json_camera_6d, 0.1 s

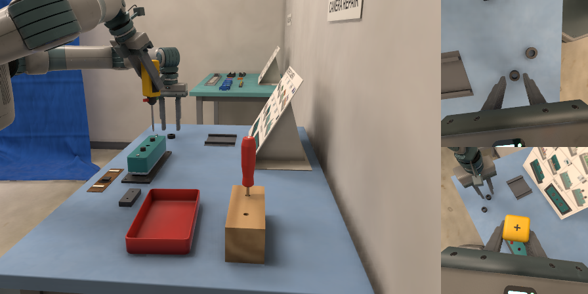R -204 -192 1172, 35 71 61, 73 20 -66, 42. L -188 -77 1461, 0 95 30, -100 -3 10, 44. Camera 402, 0 -96 -30
{"right": {"position": [-0.204, -0.192, 1.172], "rotation": [0.587, -0.675, 0.447, 0.728, 0.199, -0.656], "gripper": 0.042}, "left": {"position": [-0.188, -0.077, 1.461], "rotation": [-0.099, 0.295, -0.950, -0.995, -0.026, 0.096], "gripper": 0.044}}

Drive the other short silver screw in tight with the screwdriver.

{"right": {"position": [-0.201, -0.196, 1.202], "rotation": [0.585, -0.680, 0.443, 0.729, 0.200, -0.655], "gripper": 0.032}, "left": {"position": [-0.188, -0.076, 1.461], "rotation": [-0.099, 0.296, -0.950, -0.995, -0.027, 0.096], "gripper": 0.044}}
